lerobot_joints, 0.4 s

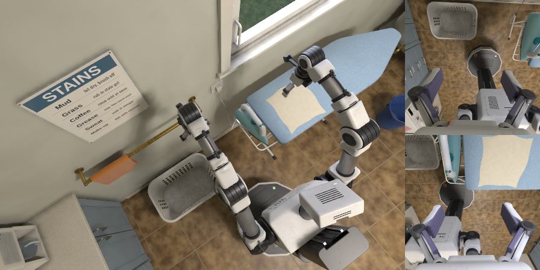R joints 164 1 62 -1 -102 -2, 506 -255 1293, 0 0 -100, 3 -100 0, 94. L joints 147 -3 36 3 -111 3, 582 214 1285, 0 0 -100, 0 -100 0, 96. Torso joints 555. Camera 257 305 2252, 30 -11 -95, -55 -83 -8
{"right_j1.pos": 164.1, "right_j2.pos": 0.8, "right_j3.pos": 62.2, "right_j4.pos": -0.7, "right_j5.pos": -101.8, "right_j6.pos": -2.1, "right_grip.pos": 98, "left_j1.pos": 147.3, "left_j2.pos": -3.1, "left_j3.pos": 36.3, "left_j4.pos": 2.7, "left_j5.pos": -111.0, "left_j6.pos": 2.6, "left_grip.pos": 100, "t1.pos": 554.9}

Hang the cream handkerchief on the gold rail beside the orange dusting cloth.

{"right_j1.pos": 161.7, "right_j2.pos": 4.6, "right_j3.pos": 74.2, "right_j4.pos": -4.0, "right_j5.pos": -87.2, "right_j6.pos": -17.9, "right_grip.pos": 86, "left_j1.pos": 147.4, "left_j2.pos": -3.1, "left_j3.pos": 36.4, "left_j4.pos": 2.7, "left_j5.pos": -111.0, "left_j6.pos": 2.6, "left_grip.pos": 100, "t1.pos": 554.8}
